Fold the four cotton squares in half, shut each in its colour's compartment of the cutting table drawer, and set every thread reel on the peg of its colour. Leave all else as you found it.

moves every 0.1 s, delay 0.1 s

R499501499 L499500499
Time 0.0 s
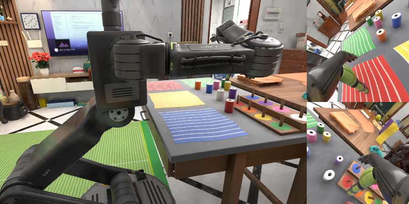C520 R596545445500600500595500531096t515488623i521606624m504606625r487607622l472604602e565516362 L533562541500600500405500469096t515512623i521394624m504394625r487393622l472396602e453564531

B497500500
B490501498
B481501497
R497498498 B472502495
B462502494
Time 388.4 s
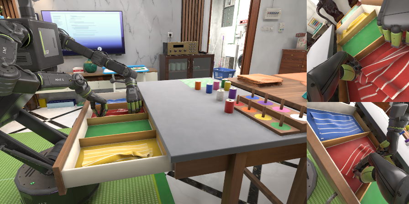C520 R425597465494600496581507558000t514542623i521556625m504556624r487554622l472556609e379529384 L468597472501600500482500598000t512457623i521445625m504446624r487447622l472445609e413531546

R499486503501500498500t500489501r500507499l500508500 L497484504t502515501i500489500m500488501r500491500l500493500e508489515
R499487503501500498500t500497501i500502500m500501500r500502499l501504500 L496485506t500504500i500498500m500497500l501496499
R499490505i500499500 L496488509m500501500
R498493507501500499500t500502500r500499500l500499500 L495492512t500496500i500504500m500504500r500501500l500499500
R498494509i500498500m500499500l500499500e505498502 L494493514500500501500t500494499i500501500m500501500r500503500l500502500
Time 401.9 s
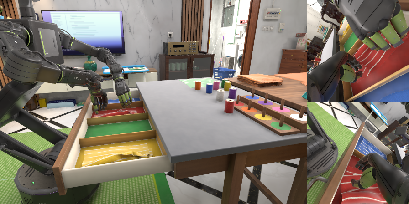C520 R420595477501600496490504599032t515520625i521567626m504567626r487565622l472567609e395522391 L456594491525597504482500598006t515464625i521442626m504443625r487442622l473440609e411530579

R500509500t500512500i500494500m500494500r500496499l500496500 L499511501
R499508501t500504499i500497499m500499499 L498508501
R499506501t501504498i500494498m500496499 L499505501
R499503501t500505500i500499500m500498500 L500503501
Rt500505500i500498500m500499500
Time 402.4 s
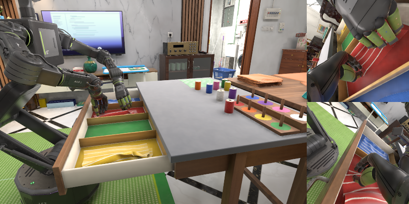C520 R420599477501600496490504599013t515531624i521557625m504559625r487560621l472561609e395524392 L456598491526597504482500598005t515463625i521443626m504443625r487442622l473440609e410532578

Rt500508498i500497499m500499499
Rt500501500i500501500m501500500 L499500501
Rm500500501
R500502500
R500503500
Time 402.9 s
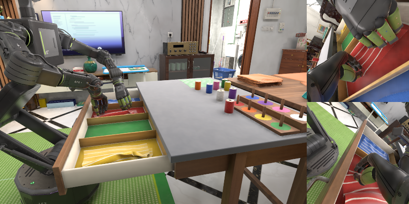C520 R420599477501600496490504599008t515535624i521558625m504559625r487559621l472561609e395524392 L456598491526597504482500598005t515463625i521443626m504443625r487442622l473440609e410532579

R499503501
R499503501
R499503501
R499503501
R499504500
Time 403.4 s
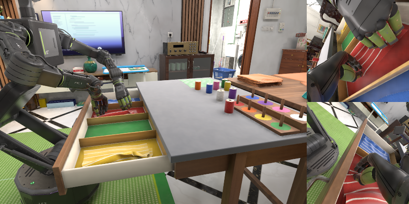C520 R420600477501600496490504599009t515535624i521558625m504558626r487559621l472561609e395524393 L456598491526597504482500598005t515463625i521443626m504443625r487442622l473440609e410532579

R499504500
Rm500501500
Rt500501500
hold
Rm500501500
Rm500501500
Ri500502501
L500502501
hold
L499502500
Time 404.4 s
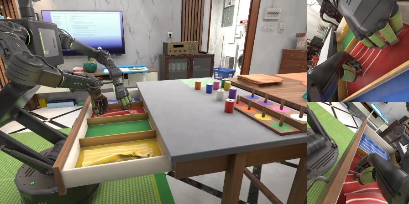C520 R420600477501600497490503599008t515535624i521558625m504559625r487559621l472561609e395525393 L456599491526597504482500598005t515463625i521443626m504443625r487442622l473440609e410532578

L499502500
hold
L499502501
R500503499i500503500
L500502500
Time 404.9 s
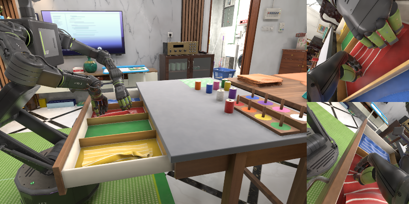C520 R420600477501600497490504599008t515535624i521558625m504559625r487559621l472561609e395525393 L456599491526597504482500598005t515463625i521443626m504443625r487442622l473440609e410533578

L500502500
R499503500i500502501 L502502501
Rm500499500 L505502502
L506502502i500499499
L506502501
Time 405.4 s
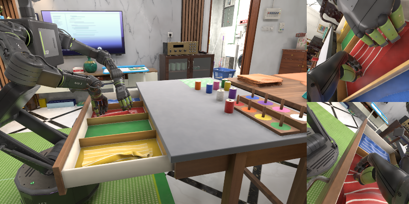C520 R420600477501600496490504599008t515536624i521558625m504558625r487559621l472561609e395525393 L457600491526597504482501598005t515463625i521444625m504443625r487442622l473440609e410533578

L507501501i500498500
L507501501
Ri500503501 L506501501
Rt500500501 L506501502
L506501502
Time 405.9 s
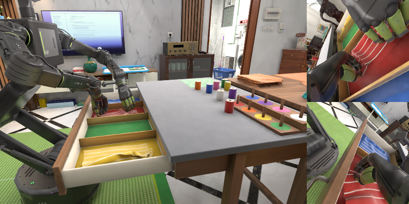C520 R420600477501600496490504599008t515535624i521558625m504558625r487559621l472561609e395525393 L461600491526597504482501598005t515463625i521443625m504443625r487442622l473440609e411532576

L506502502
L506502501
L506502502
Rt499499500 L506502502i499498501
R499503500 L506502502
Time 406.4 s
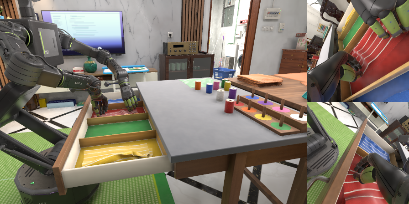C520 R420600477501600496490504599008t515536625i521559625m504558625r487559621l472561609e395524393 L465600492526597504482501598005t515463625i521443625m504443625r487442622l473440609e411532575

Rt499498499 L506502501
L507502501
Ri501502501 L506501502i501498501
Rt500499500 L506501502
Rt501500500
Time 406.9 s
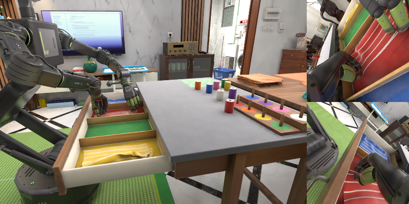C520 R421600477501600496490504599009t514534624i521558625m504558625r487559621l472561609e395524393 L468600492526597504482501598006t515463625i521442626m504443625r487442622l473440609e412531573

Rt501501500 L501502501i500499500
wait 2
Ri500503501
hold
Li501500500
R499502500i500503501
R499500500t500498500i500505500m500502500r500502500l500502500
R498497500
R499494500t500494500i500509500m500507500r500506500l500506500 Li499500500
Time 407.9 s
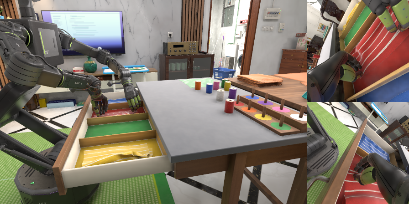C520 R420600477501600496490504599011t515535624i521561626m504559625r487560621l472562609e394524392 L469600492526597504482501598006t515463625i522443625m504443625r487442622l473440609e412531573

R500495498500498500500t500489500i500509499m500511500r500510500l500509500
R499499495500497500500t500494500i500503499m500506500r500506500l500506500
R500502495500497500500t500487500i500509499m500512500r500512500l500512500
R501504496i500507500
R501505498500499500500
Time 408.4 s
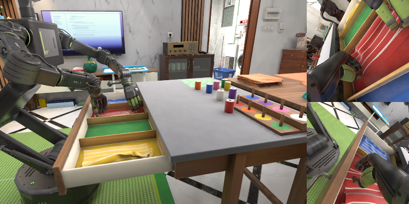C520 R420599475501600496487504599034t515523624i521571625m504571625r487572621l472574610e394523391 L469600492526597504482501598006t515463625i521443625m504443625r487442622l473440609e412531573

R500504499500499500500t500497500
hold
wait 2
R499501500 Li501501500
R499502500
R499503501
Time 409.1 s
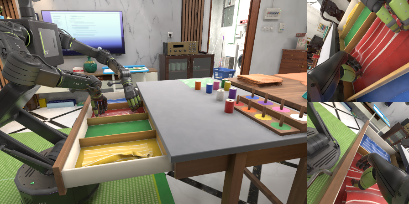C520 R421600474501600497486503599044t515517624i521576625m504576625r487577621l472578609e393524391 L469600492526597504482501598005t515463625i521443625m504443625r487442622l473440609e412531573

R500503501
R500503501
hold
R499503500i500501501m500501501 Li499499500
Ri500502501
hold
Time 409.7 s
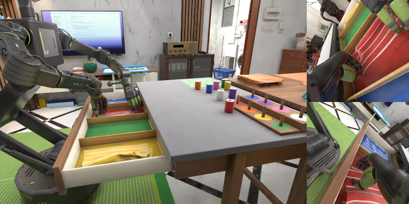C520 R421600474501600497485503599043t515517624i521575625m504576625r487577621l472578609e393524391 L468600492526597504482501598005t515463625i521443625m504443625r487442622l473440609e412531573

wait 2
R499504500501500501500i499503500
R499504500503500501500
R499504500
R499504500m500502501 Li501499501
Ri501500500
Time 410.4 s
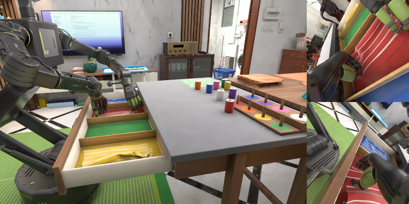C520 R421600474500600500486500599045t515517624i520577625m504576625r487577621l472578609e393525391 L468600492526597504482501598005t515463625i521443625m504443625r487442622l473440609e412531573

Ri501499500
hold
Ri500499500m500502500
Ri500499500m500503500
Rt500501501 Li500498500
Ri500499500
Rm500501500r500496500l500497500
Rt500506499i500497500m500498500r500494500l500495500
R498505501t500511498i500495499m500496499
Rt500514497i500493499m500495499l500497500
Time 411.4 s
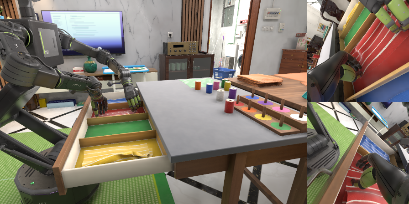C520 R421600474500600499486501599043t515518624i521575625m504577625r487573621l472575609e393525391 L469600492526597504482501598005t515463625i521443625m504443625r487442622l473440609e412531573

R498504501t501512498i500494499m500495499r500498500l500498500
R498503502t501509499i500495500m500496500r500498500l500497500
R498504502i500496500m500496500r500497500l500497500
Rt500505499i500496499m500496500r500496500l500496500
R498504501i500496500m500496500r500496500l500496500
